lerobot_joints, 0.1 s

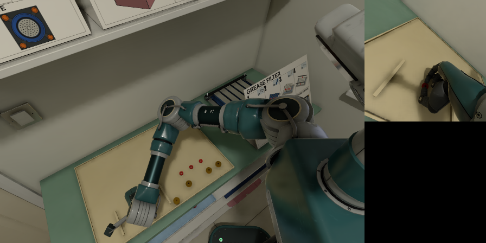R joints 64 31 -102 99 -146 95 -47, 503 -119 862, 0 0 -100, 59 -81 0, 5, tips 18 33 106, 18 60 107, 7 44 65, -10 41 58, -21 40 53. Torso joints 809. Base. Camera 259 112 1649, 8 -65 -76, -100 -4 -7
{"j1.pos": 64.4, "j2.pos": 31.1, "j3.pos": -101.7, "j4.pos": 98.7, "j5.pos": -145.5, "j6.pos": 94.6, "j7.pos": -47.4, "grip.pos": 5, "thumb_x.pos": 17.7, "thumb_y.pos": 32.6, "thumb_z.pos": 106.2, "index_x.pos": 18.4, "index_y.pos": 60.0, "index_z.pos": 107.5, "middle_x.pos": 6.6, "middle_y.pos": 44.3, "middle_z.pos": 65.5, "ring_x.pos": -10.0, "ring_y.pos": 41.2, "ring_z.pos": 58.2, "little_x.pos": -21.4, "little_y.pos": 40.3, "little_z.pos": 52.6, "t1.pos": 808.9, "forward.pos": 0.0, "left.pos": 0.0, "turn_left.pos": 0.0}

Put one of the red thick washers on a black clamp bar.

{"j1.pos": 65.0, "j2.pos": 31.4, "j3.pos": -101.5, "j4.pos": 99.3, "j5.pos": -145.0, "j6.pos": 95.1, "j7.pos": -47.7, "grip.pos": 0, "thumb_x.pos": 18.1, "thumb_y.pos": 34.4, "thumb_z.pos": 104.5, "index_x.pos": 18.3, "index_y.pos": 56.5, "index_z.pos": 106.2, "middle_x.pos": 6.6, "middle_y.pos": 44.4, "middle_z.pos": 65.4, "ring_x.pos": -10.0, "ring_y.pos": 42.1, "ring_z.pos": 57.3, "little_x.pos": -21.1, "little_y.pos": 40.3, "little_z.pos": 52.4, "t1.pos": 808.9, "forward.pos": -0.1, "left.pos": 0.2, "turn_left.pos": 0.0}
